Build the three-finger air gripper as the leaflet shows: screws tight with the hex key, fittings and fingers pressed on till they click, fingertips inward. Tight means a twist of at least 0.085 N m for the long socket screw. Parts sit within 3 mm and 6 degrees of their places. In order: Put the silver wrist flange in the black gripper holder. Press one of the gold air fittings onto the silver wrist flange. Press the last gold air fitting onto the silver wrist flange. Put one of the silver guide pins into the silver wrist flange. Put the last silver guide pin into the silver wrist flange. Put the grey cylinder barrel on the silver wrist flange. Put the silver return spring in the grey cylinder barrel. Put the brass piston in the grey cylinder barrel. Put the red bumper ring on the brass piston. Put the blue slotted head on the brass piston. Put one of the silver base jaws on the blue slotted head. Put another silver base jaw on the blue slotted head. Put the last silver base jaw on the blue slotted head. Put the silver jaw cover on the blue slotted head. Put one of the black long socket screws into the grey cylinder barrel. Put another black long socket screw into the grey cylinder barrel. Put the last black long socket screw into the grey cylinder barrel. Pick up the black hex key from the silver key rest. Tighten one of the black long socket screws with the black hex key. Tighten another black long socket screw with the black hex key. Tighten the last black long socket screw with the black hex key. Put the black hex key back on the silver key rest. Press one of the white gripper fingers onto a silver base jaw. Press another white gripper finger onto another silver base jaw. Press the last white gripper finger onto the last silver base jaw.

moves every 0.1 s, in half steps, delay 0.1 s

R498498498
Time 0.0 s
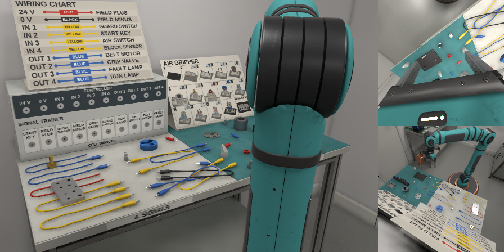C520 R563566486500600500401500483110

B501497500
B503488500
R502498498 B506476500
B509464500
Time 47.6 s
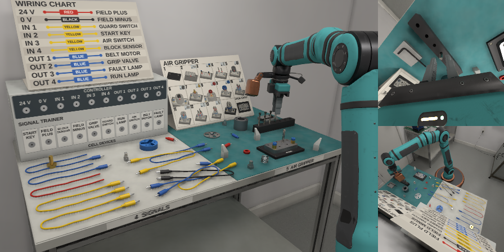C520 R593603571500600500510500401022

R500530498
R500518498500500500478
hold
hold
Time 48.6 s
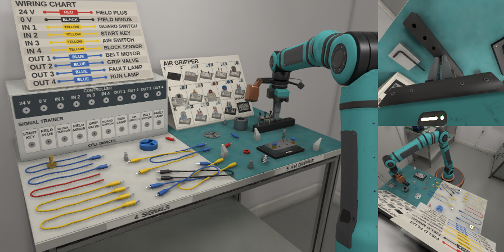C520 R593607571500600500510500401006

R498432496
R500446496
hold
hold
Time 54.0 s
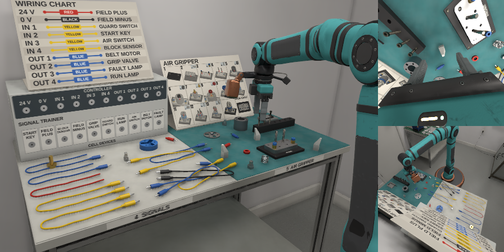C520 R567596544500600499508499400072

R443528631
R450534610
R466538574
R482534543
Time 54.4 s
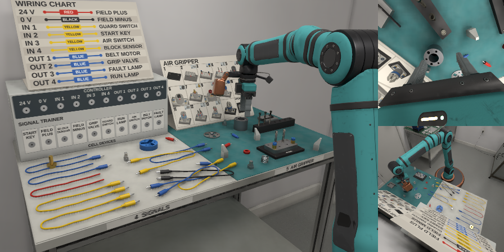C520 R557602566501600499507499400072

R495522518
hold
hold
hold
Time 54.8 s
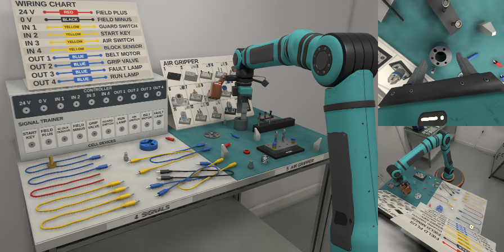C520 R556605568500600500507500400072

hold
R500512498
R500528498
R502540498
R502540498
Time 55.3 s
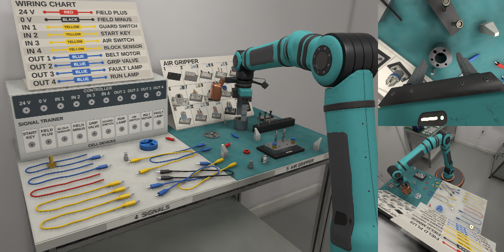C520 R556608568500600500507500400072

R502530498
R500518498500500500474
hold
hold
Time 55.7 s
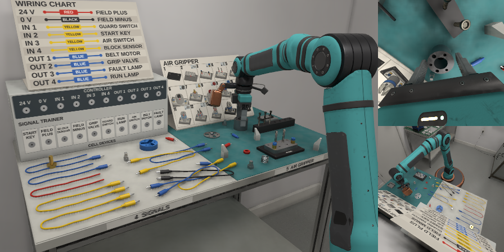C520 R556613568500600500507500400057

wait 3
R502482498
R504466494
R509446484
R513436475
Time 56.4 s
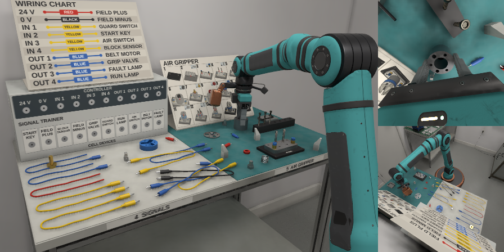C520 R556612568500600500507500400057

R511448477
hold
hold
hold
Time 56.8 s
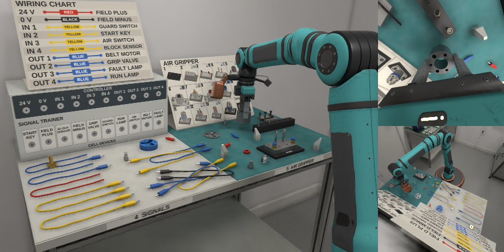C520 R558604565500600500507500400057

R509482480500498500500
R520466461500494500500
R536454430500480500500
R549450406500466500500
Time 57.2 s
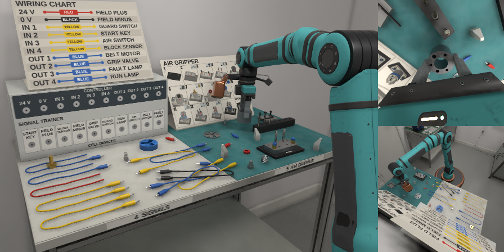C520 R559602563500600500508500400057

R558454387500458500500
R564458377500456500500
R569462373500458500500
R569464371500458500500
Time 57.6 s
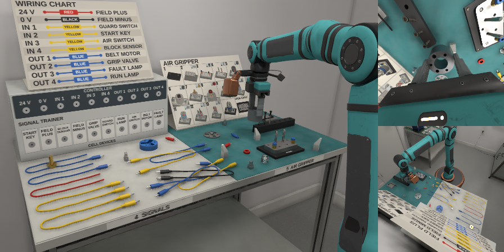C520 R569594545500600501531500405057

R564468375500456500500
R562474381498454498500
R553488395498466498500
R545500412498480498500
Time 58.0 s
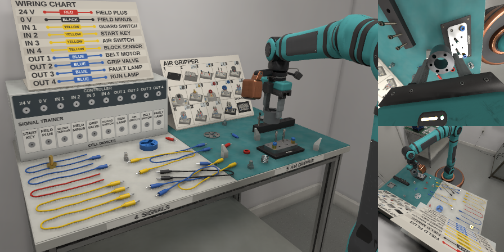C520 R580590525500600501553501415057

R529512441
R516518467
R507514486
R502508494
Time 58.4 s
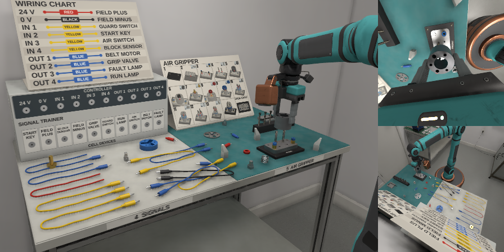C520 R584592516501600500558500419057

hold
hold
hold
R500500498
R500504498
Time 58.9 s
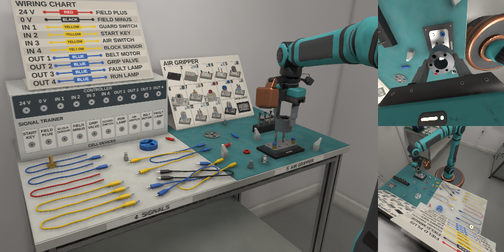C520 R585593516501600500558500418057

R500506498
R500506498
R500506498
R500506498
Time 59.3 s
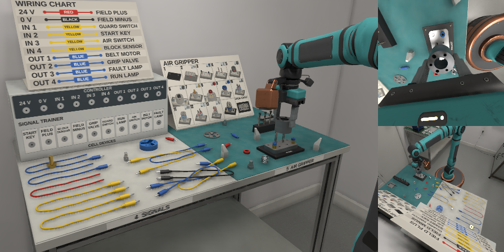C520 R585594516501600500558500418057

hold
hold
hold
hold
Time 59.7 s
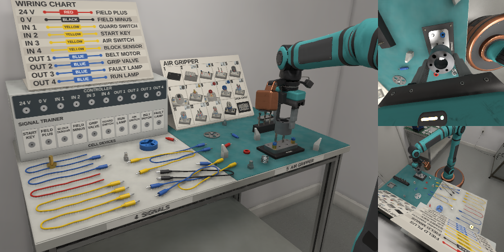C520 R585595516501600500558500418057

R500508498
R498522498
R498538498
R500548498
R500548498
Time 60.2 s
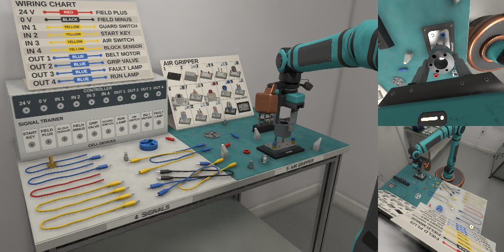C520 R584600516501600500558500418057

R502542498
R500528498
R500516498500500500514
R500506498500500500509
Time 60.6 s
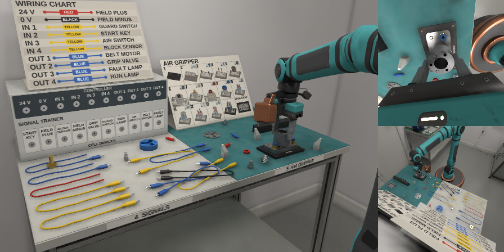C520 R584607516501600500558500418059

hold
hold
hold
hold
R500484498
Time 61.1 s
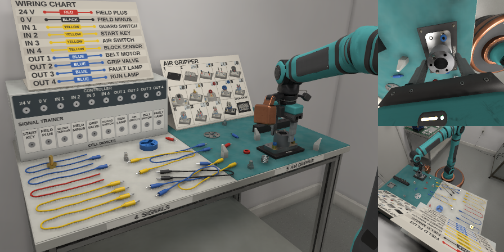C520 R584607516501600500558500418066

R498468496
R489448485
R476438469500500500471
R451454439
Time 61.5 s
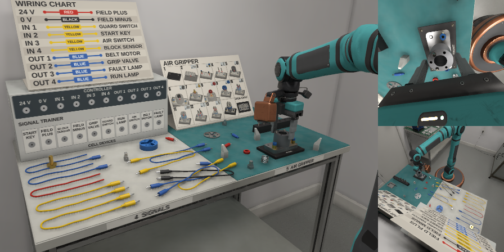C520 R584604515501600500558499418066

R432482414
R421514400500502502500
R421534400
R434550417
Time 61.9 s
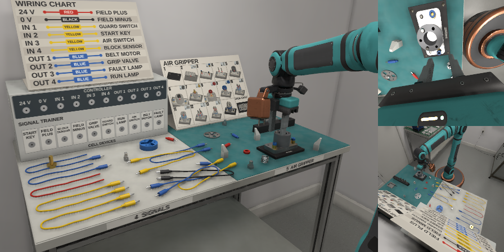C520 R573600502501600500557500418037

R449558437
R468552462
R483542479
hold
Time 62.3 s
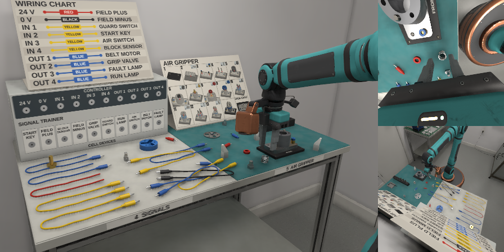C520 R565608492500600500557500418037

R498512496
R500502498
hold
hold
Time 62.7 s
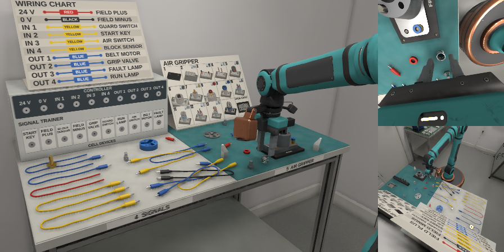C520 R565611492500600500557500418037

R502506498
R502512500
R502520500
R502520500
R502516498
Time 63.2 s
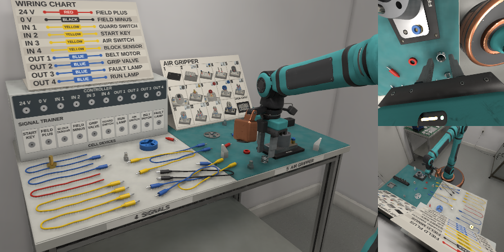C520 R565613492500600500557500418037

R502510498502500500474
hold
hold
R500500498
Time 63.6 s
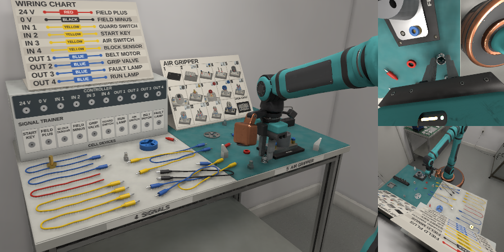C520 R565615492500600501557501418022

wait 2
R500484498
R502466500
R508446506
R513438511
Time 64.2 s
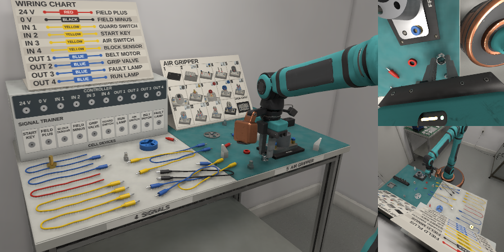C520 R566611492500600501557501418022

R513452511
R508472506
hold
hold
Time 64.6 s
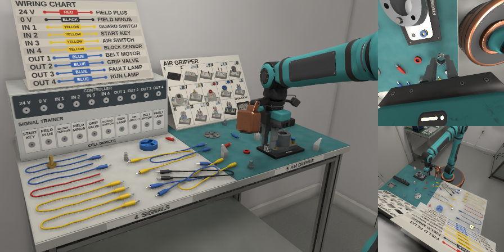C520 R567605494500600500557500418022

hold
R509482511
R521464525500502500500
R540448548500506500500
R555442567500508498500
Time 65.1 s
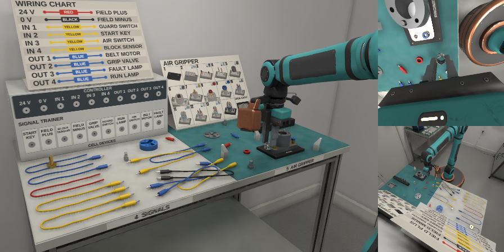C520 R569602496500600501557501418022

R568446582500510498500
R574454586500510498500
R568474578500508500500
R557492563500506500500
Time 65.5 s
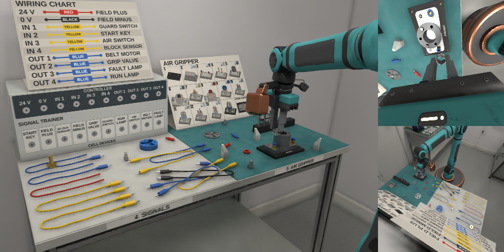C520 R579594509500600500552500415022

R536510538
R519516519
R506514504
hold
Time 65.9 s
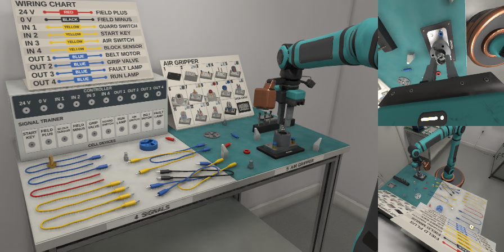C520 R585595515500600500551500414022

hold
hold
hold
R500508500502500498500
R502516500
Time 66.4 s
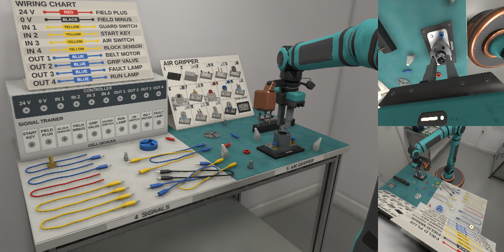C520 R585596516500600500551500414022

R502526500502502498500
R500526498
R500520498
R500512498500500500514
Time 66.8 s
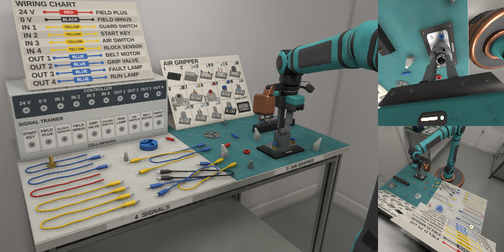C520 R585600516501600501550500413022

R500504498500500500509
hold
hold
hold
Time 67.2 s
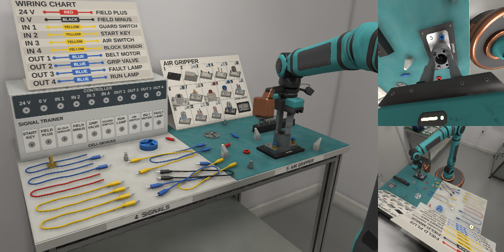C520 R585602516501600501550500413031

hold
R496482496
R488468495
R454458490
R417460484
R379472476
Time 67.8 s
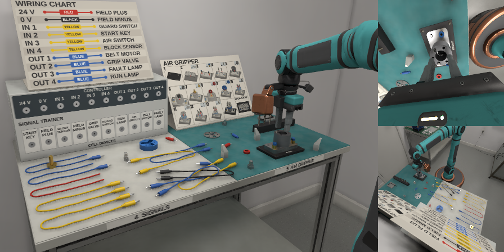C520 R583598515501600501550500413031

R357484471500500500495
R345494468
R339500468
R336504466
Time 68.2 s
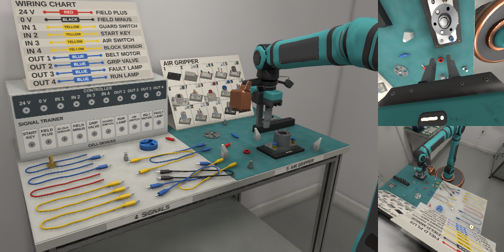C520 R562595511502600501550500413026

R336504462
R334504461
R334504463
R331504467
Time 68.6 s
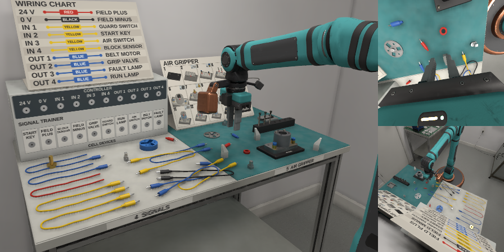C520 R536595506502600501550500413026

R331504467
R331504467
R334504465
R336504466
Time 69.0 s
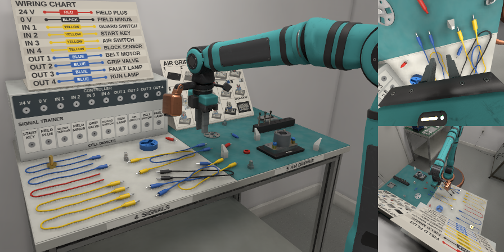C520 R506596500502600501550500413026

R338504466
R338506466
R338506466
R338506466
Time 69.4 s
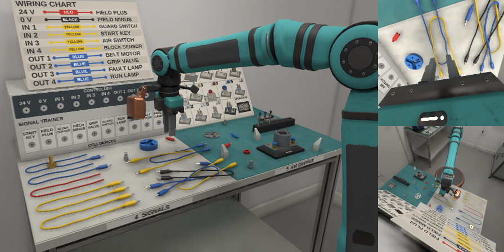C520 R483597495502600501550500413026

R338506466
R337504468498500504500
R335506468
R335506468
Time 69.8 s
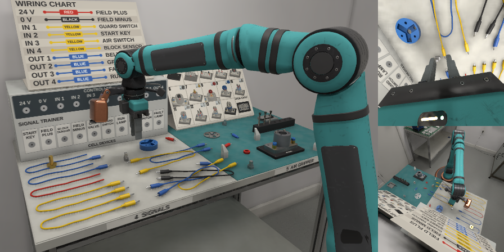C520 R453598489501600501550500413026

R334506465
R334504465
R336504466
R342506466
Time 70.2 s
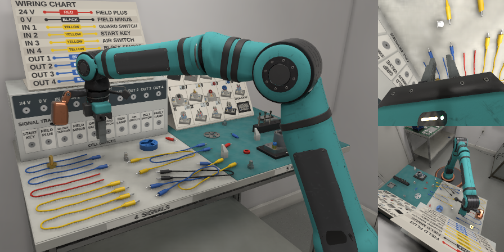C520 R426600483501600500550500413026

R350510466
R365518469
R387526474
R425532484
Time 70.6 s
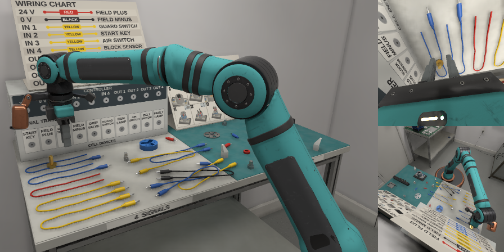C520 R402602478501600500550500413026

R460530490
R486520495
hold
hold
